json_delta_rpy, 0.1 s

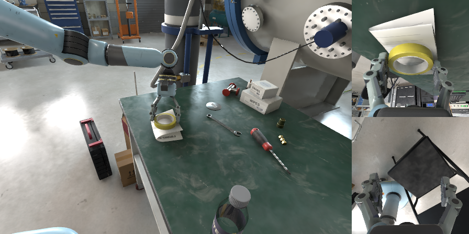R 629 -241 829, 0 0 -100, 0 -100 0, 104. L 422 568 801, 12 -42 -90, 97 25 1, 81. Camera 652 45 1222, -27 77 -58, 94 35 3

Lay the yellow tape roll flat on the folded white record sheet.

{"left": {"position": {"x": 1.2, "y": 1.1, "z": -7.0}, "grip": 0.69}}
